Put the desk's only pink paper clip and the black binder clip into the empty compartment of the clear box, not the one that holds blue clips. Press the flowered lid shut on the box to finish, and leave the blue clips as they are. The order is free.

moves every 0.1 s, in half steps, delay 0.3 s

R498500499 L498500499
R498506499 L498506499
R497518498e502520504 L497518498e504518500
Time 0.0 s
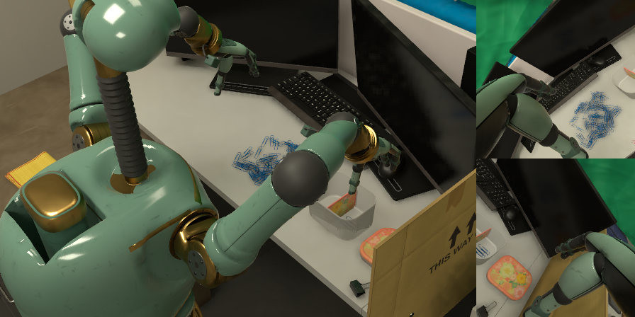C542 R549706465500600500577500564081t513490603i518589604m503589605e512644400 L488692526500600500423500436081t513510603i518411604m503411605e414652521

R498532496e503538502 L497532498e504536500
R499544497e504544505 L499544497e503544502
R498550499e505542507 L499550497e505542503
R498548499e505542507 L498548499e503542502
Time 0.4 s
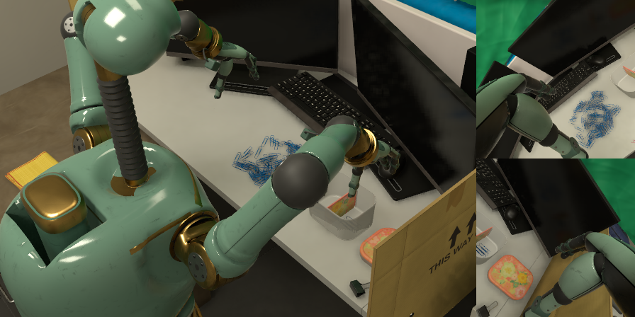C542 R549710465500600500577500564081t513490603i518589604m503589605e512648400 L487696526500600500423500436081t513510603i518411604m503411605e414656521

R498542499e502542504 L498542499e503542502
R497538498e502542504 L497538498e504542500
R497538498e503542502 L497538498e504540500
R499532497e503542502 L498532499e505538499
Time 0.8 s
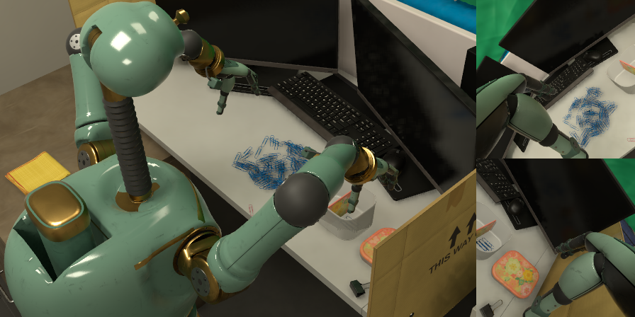C542 R549720465500600500577500564081t513490603i518589604m503589605e512655401 L488705526500600500423500436081t513510603i518411604m503411605e414663522

R499518497e503532499 L498518499e505528499
hold
hold
hold
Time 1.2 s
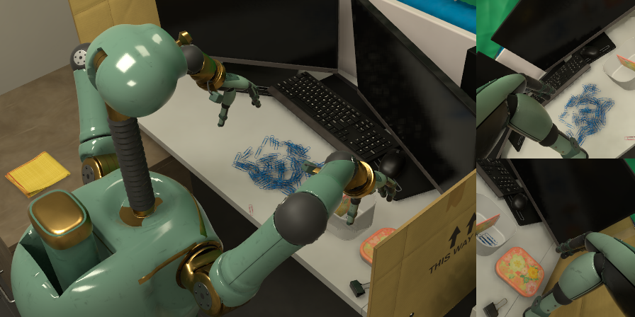C542 R549727465500600500577500564081t513490603i518589604m503589605e512665400 L487713526500600500423500436081t513510603i518411604m503411605e414673521

hold
R498502499
Lm500501500
Li498500500m500516499
Li496500500m500537488
Li496500500m501547468
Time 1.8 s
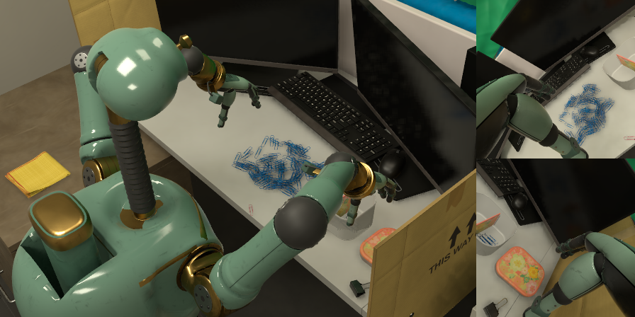C542 R549727465500600500577500564081t513490603i518589604m503589605e512665400 L487713526500600500423500436081t513510603i518411604m503411605e414673521

Li497500500m502536463
Lm501517472
hold
Lm500502494
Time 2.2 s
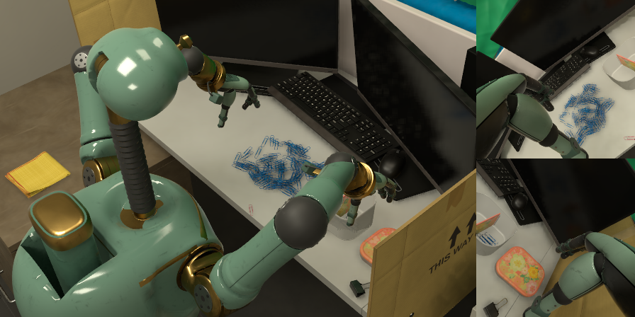C542 R549728465500600500577500564081t513490603i518589604m503589605e512665400 L487713526500600500423500436065t513510603i514411604m504454585e414673521

Lt500499500m500500496
L499512497500504500500t500492501i500508501
L500532496501512498500t500489498i500511497
L500552496501520498500t500486492i500513491
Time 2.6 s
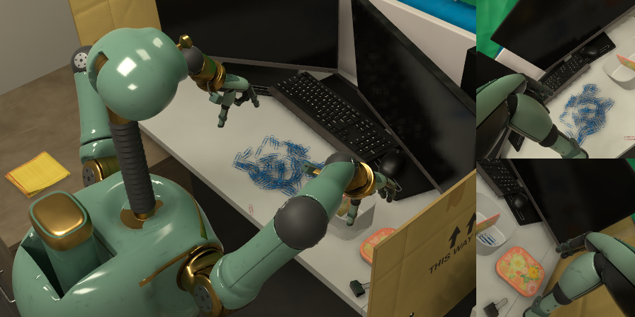C542 R549727465500600500577500564081t513490603i518589604m503589605e512665400 L487713526500600500423500436060t513511603i513411604m505464565e414673521

L501568494501526498500t500487487i500512487
L501580494502530497500t500490489i500510490
L501588494500532496500t500490493i500510495
L501590491500534496500t501491497i501510498
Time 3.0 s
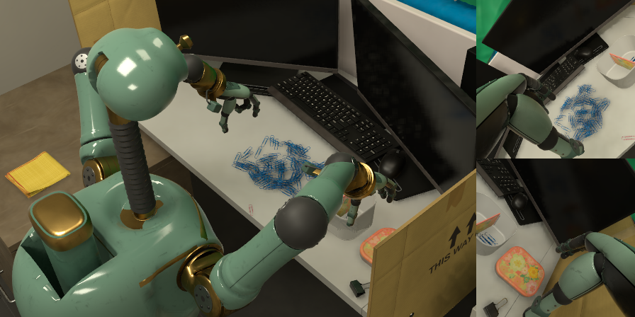C542 R549728465500600500577500564081t513490603i518589604m503589605e512665400 L488719525500600500418501443043t513499602i513424602m505463562e413676524

L501590491502534497500t501490499i501511500
L501590491501532498500t501491500i501505500
L501592491501530498500i501504500
L501588491501522498500t500501499i501504498m500500499
